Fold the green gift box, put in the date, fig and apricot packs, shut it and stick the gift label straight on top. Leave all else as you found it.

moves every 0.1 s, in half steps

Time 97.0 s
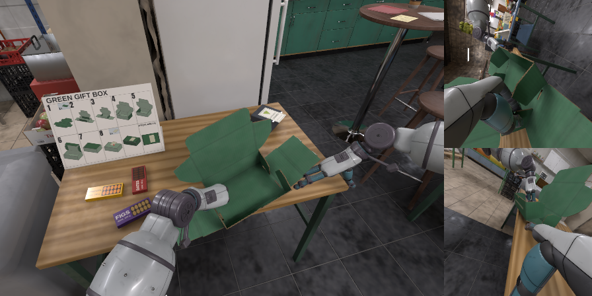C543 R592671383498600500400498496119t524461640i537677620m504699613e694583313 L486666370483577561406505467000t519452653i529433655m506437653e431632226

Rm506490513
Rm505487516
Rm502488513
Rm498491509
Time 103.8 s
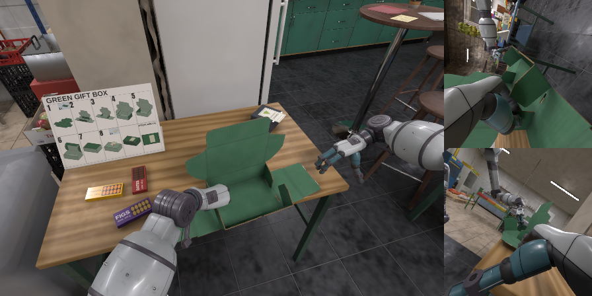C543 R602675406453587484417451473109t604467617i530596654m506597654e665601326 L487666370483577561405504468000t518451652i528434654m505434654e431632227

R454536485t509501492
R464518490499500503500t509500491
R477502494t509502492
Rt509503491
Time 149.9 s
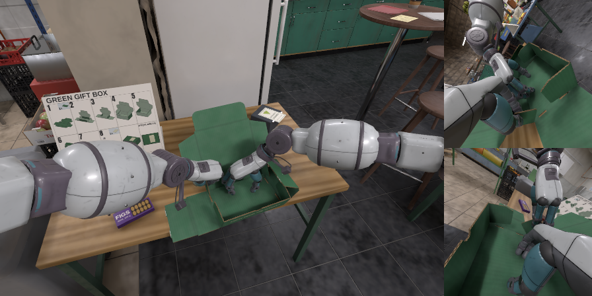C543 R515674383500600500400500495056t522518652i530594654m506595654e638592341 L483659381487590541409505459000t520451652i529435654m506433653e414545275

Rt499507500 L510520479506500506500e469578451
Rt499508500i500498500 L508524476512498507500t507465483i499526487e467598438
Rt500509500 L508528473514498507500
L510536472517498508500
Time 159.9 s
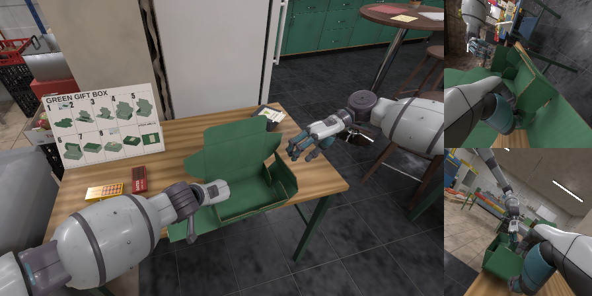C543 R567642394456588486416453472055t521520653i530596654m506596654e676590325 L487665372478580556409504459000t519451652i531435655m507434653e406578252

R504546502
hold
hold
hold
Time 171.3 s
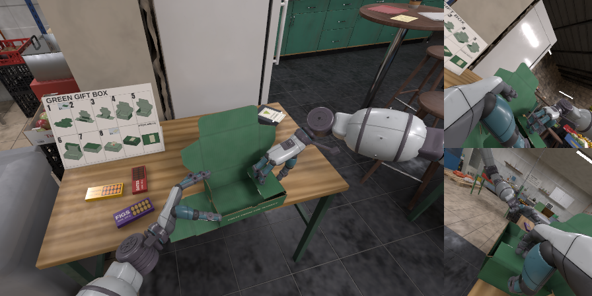C543 R540658384478597493408477469056t521520653i530596655m506596654e662590333 L488645356595512530526526407119t521514652i530371654m506370654e423626208

Lt502521491
Lt502523489
hold
Lt501506496
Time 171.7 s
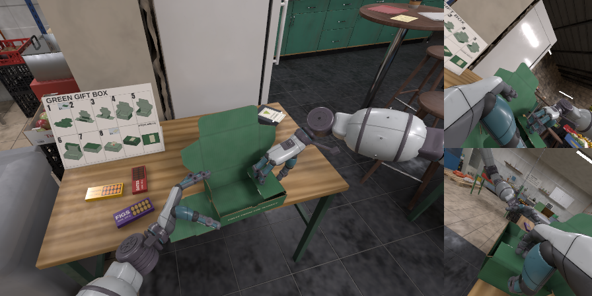C543 R540658384478597493408477469056t521520653i530596655m506596654e662590333 L488645356595512530526526407119t523536642i530371654m506370654e423626208

Rm500499501
hold
hold
Rm500498500
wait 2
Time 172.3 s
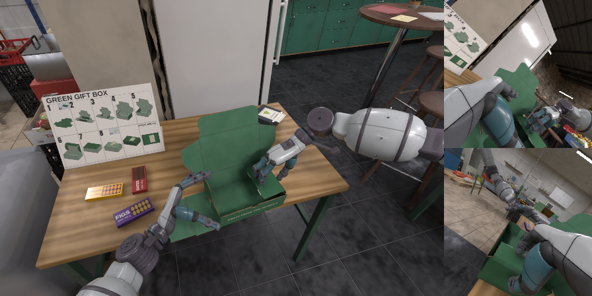C543 R540658384478597493408477469056t521520653i530596655m506597655e662590333 L488645356595512530526526407119t524538640i530371654m506370654e423626208

L504528507e526528502
Rm500498499 L509554510e553552503
L514570510e566564501
L510558508500498500500e563556501
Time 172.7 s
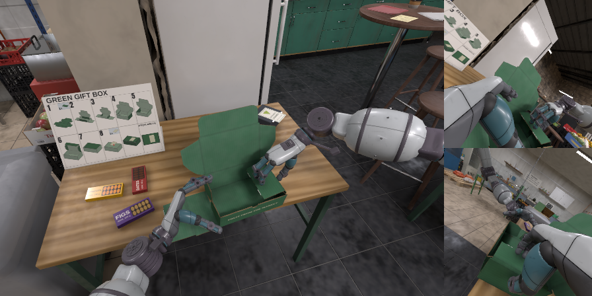C543 R540658384478597493408477469056t521520653i530596655m506596654e662590333 L489653358595512530526526407119t524538640i530371654m506370654e431634208

L507550503e550542500
L504534502e534528501
L501522502m499500500e517514500
Lm495500500e504504499
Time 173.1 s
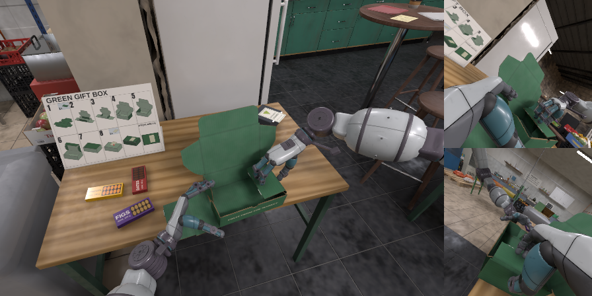C543 R540658383478597493408477469056t521520653i530596655m506596654e662591333 L491660358595512530526527407119t524538640i530371654m510369654e439641208

Rm500498501 Lm489501500
hold
L499510503494498499500m489501501
L506512506493486497500m489501501e521516478
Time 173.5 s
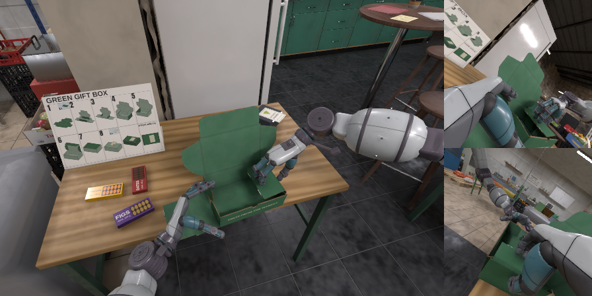C543 R540658383478597493408477469056t521520653i530596655m505596655e662590333 L491660358594512530526529408119t524538640i530371654m507370655e440642208

L514514507493472497500m489501500e550536459
Rm501499500 L520516508493464497500m489499499e570546450
L519514511493462497500m489498498e578546455
L517514515492462496500m489496497e580540461
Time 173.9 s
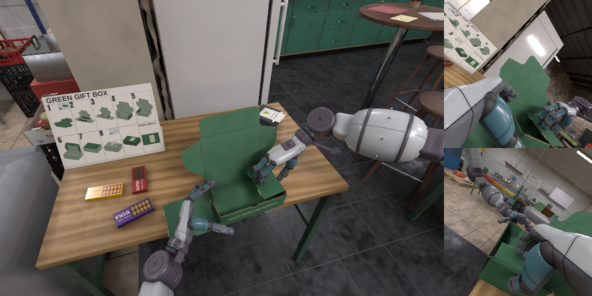C543 R540658383478597493408477469056t521520653i530596655m506596655e662591333 L494659360586512550544530416119t524538640i530371654m506371655e455651200

L517514515491460494500m489495497
L516514516491460494500m489495497
Rm500498499 L518514517491462494500m492498499
L518506519494462494500m497502502
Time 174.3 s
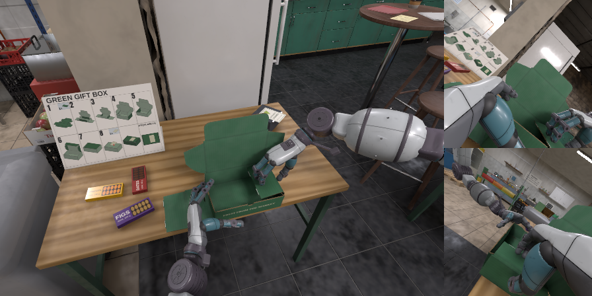C543 R540658383478597493408477469056t521520653i530596655m506596655e662591333 L497661363570512570566529430119t524538640i530371654m499365652e476659194

L520502518495462496500m504506505
L518498517496462498500m508505503
Rm499499500 L515500514499466498500m506502500
L508500509499478498500
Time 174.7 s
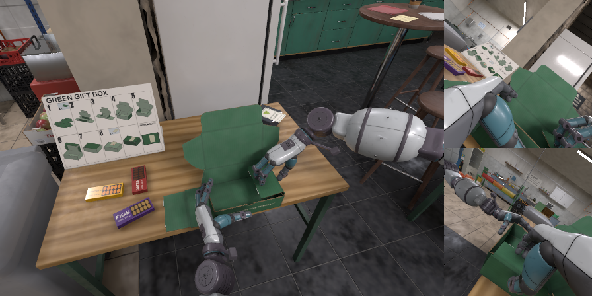C543 R540658384478597493408477469055t521520653i530596655m506596654e662590333 L499661367551512585581526448119t524538640i530371654m505371655e505664195

Rm499499501
hold
hold
hold
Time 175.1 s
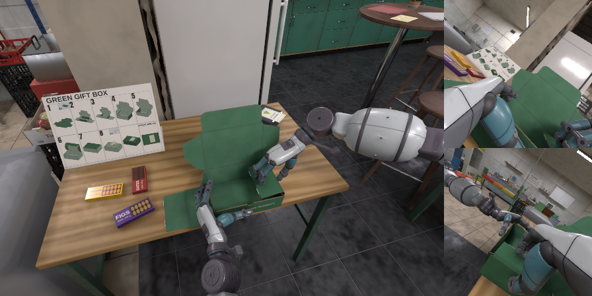C543 R540658384478597493408477469055t521520653i530596655m505595655e662590333 L499661368547512587584526451119t524538640i530371654m505370654e510665196

hold
R501506502m501500500 L503484501
L500468500500504500500
R500508500 L491462504500514500500
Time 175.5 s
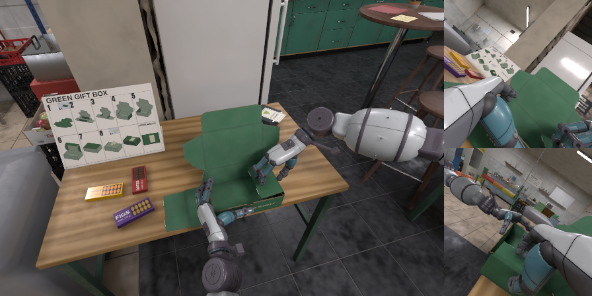C543 R540658384478597493408477469056t521520653i530596655m506596655e662590333 L500658368548512587583526451119t524538640i530371654m505370654e505664195

R500512500m500499500 L482472510500524500500
R500514500 L477480513500530500500
R500514500 L478486515500532500500
L477486516500532500500
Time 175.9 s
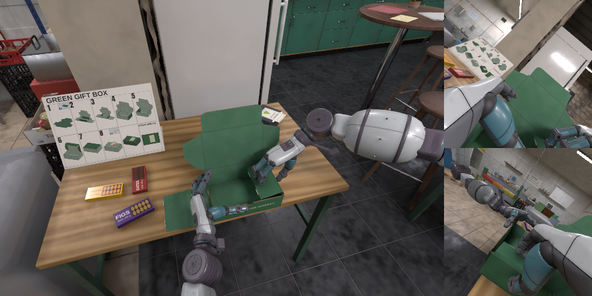C543 R540659384478597493408477469056t521520653i530596655m506597654e661591333 L497653369563512577573526436119t524538640i530371654m505370654e474659199

L478488515500530500500
L482494510498520501500
Ri499500500
hold
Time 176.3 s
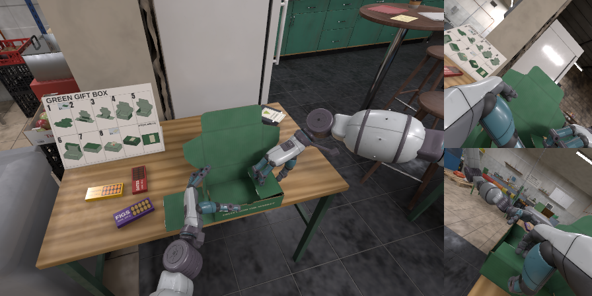C543 R540659384478597493408477469056t521520653i530596655m506597654e661591333 L494651371573512567563526427119t524538640i530371654m505370654e458652203

hold
R501512502m500498501 L491512501500514500500
L483524500500528500500
R501514502 L478530500500526500500
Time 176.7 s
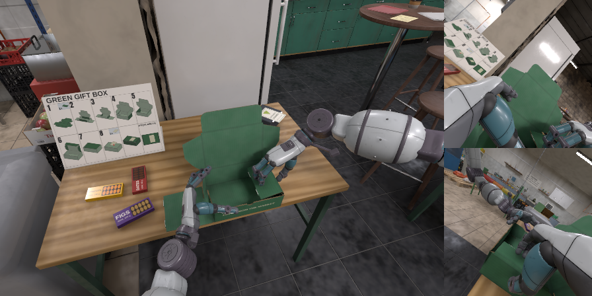C543 R540659384477597493408476469056t521520653i529596655m506597654e661592333 L493653370579512560556526421119t524538640i530371654m505370654e454650205

R503516501 L489532502
Rm499498501 L507530500500494500500
L519528499501478502500t499500500
L527526504501466502500t501501500
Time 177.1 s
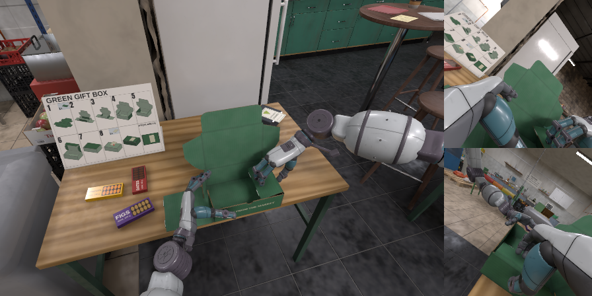C543 R540660383478597493408477469056t521520653i529596655m505595655e661592332 L493659369578513561557525422119t527538640i530371654m506369654e457652204

Rm500499501 L528514510503460501500
R502502503 L524512508502460499500t504502499m497503501
L521514505501464497500t500503497m495505502
Rm500499500 L512512504498476497500t493504496m493509502
